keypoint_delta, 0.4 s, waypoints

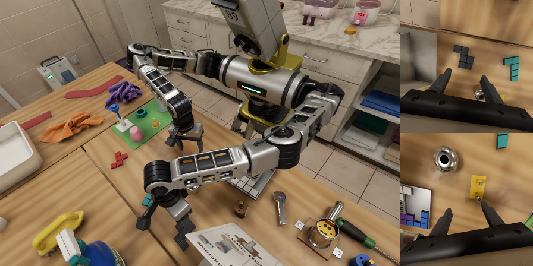R -113 621 487, 1 100 -1, -97 1 24, 67. L -140 599 233, 0 100 0, -67 0 74, 67. Base. Camera 714, -9 74 67, 99 13 0

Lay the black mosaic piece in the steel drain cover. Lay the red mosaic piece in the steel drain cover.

R358502519500501524495499474 L500558500499501499499501499 B500500500
